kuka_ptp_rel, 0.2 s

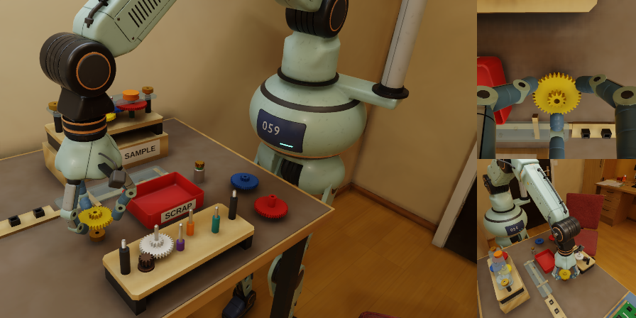R joints 3 56 68 0 51 37, 620 -30 53, -1 0 -100, 77 -63 0, 48, tips 0 -32 146, 28 16 146, -27 16 146. Torso joints 304. Base. Camera 902 434 452, -73 -49 -48, -60 80 10

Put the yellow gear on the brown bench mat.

PTP_REL {A1 0.03, A2 2.14, A3 -0.64, A4 0.00, A5 -1.50, A6 -0.03}
GRIP(32.9)
SET_middle({middle_x -1.0, middle_y -1.0, middle_z 0.1})
